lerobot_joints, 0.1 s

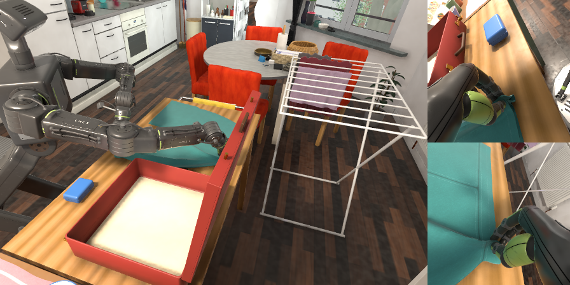R joints 80 30 -85 36 102 -50 -28, 700 -285 25, 0 1 -100, 89 46 0, 0, tips 17 44 121, 23 56 126, 4 54 125, -13 51 122, -27 53 110. L joints 76 13 -91 109 89 -55 -23, 275 -115 31, 0 -1 -100, 42 91 -1, 0, tips 14 -44 122, 18 -58 125, 4 -57 125, -13 -52 122, -28 -54 109. Torso joints 327. Base. Camera 378 -1062 724, 26 76 -59, 95 -31 3
{"right_j1.pos": 80.2, "right_j2.pos": 29.9, "right_j3.pos": -84.6, "right_j4.pos": 36.2, "right_j5.pos": 102.1, "right_j6.pos": -49.5, "right_j7.pos": -28.4, "right_grip.pos": 0, "right_thumb_x.pos": 16.7, "right_thumb_y.pos": 44.1, "right_thumb_z.pos": 121.5, "right_index_x.pos": 22.6, "right_index_y.pos": 56.5, "right_index_z.pos": 125.5, "right_middle_x.pos": 4.2, "right_middle_y.pos": 54.1, "right_middle_z.pos": 124.6, "right_ring_x.pos": -12.5, "right_ring_y.pos": 51.2, "right_ring_z.pos": 121.8, "right_little_x.pos": -27.4, "right_little_y.pos": 53.2, "right_little_z.pos": 109.5, "left_j1.pos": 76.4, "left_j2.pos": 12.6, "left_j3.pos": -91.4, "left_j4.pos": 109.1, "left_j5.pos": 89.4, "left_j6.pos": -55.0, "left_j7.pos": -22.6, "left_grip.pos": 0, "left_thumb_x.pos": 14.1, "left_thumb_y.pos": -43.6, "left_thumb_z.pos": 121.6, "left_index_x.pos": 18.5, "left_index_y.pos": -57.7, "left_index_z.pos": 125.3, "left_middle_x.pos": 4.3, "left_middle_y.pos": -56.9, "left_middle_z.pos": 124.9, "left_ring_x.pos": -12.8, "left_ring_y.pos": -52.4, "left_ring_z.pos": 121.7, "left_little_x.pos": -27.8, "left_little_y.pos": -53.6, "left_little_z.pos": 109.2, "t1.pos": 326.7, "forward.pos": 0.0, "left.pos": 0.0, "turn_left.pos": 0.0}

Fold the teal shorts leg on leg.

{"right_j1.pos": 81.3, "right_j2.pos": 29.8, "right_j3.pos": -84.7, "right_j4.pos": 36.5, "right_j5.pos": 101.7, "right_j6.pos": -50.3, "right_j7.pos": -27.6, "right_grip.pos": 0, "right_thumb_x.pos": 20.0, "right_thumb_y.pos": 73.4, "right_thumb_z.pos": 105.0, "right_index_x.pos": 19.5, "right_index_y.pos": 35.2, "right_index_z.pos": 116.0, "right_middle_x.pos": 4.2, "right_middle_y.pos": 44.3, "right_middle_z.pos": 120.1, "right_ring_x.pos": -12.5, "right_ring_y.pos": 49.9, "right_ring_z.pos": 121.8, "right_little_x.pos": -27.9, "right_little_y.pos": 51.8, "right_little_z.pos": 109.5, "left_j1.pos": 78.4, "left_j2.pos": 13.6, "left_j3.pos": -90.5, "left_j4.pos": 109.9, "left_j5.pos": 91.8, "left_j6.pos": -55.7, "left_j7.pos": -22.9, "left_grip.pos": 0, "left_thumb_x.pos": 19.6, "left_thumb_y.pos": -72.7, "left_thumb_z.pos": 105.2, "left_index_x.pos": 19.8, "left_index_y.pos": -36.4, "left_index_z.pos": 115.9, "left_middle_x.pos": 4.8, "left_middle_y.pos": -46.5, "left_middle_z.pos": 120.1, "left_ring_x.pos": -12.7, "left_ring_y.pos": -51.2, "left_ring_z.pos": 121.6, "left_little_x.pos": -27.7, "left_little_y.pos": -53.7, "left_little_z.pos": 109.2, "t1.pos": 328.3, "forward.pos": 0.1, "left.pos": 0.2, "turn_left.pos": 0.0}
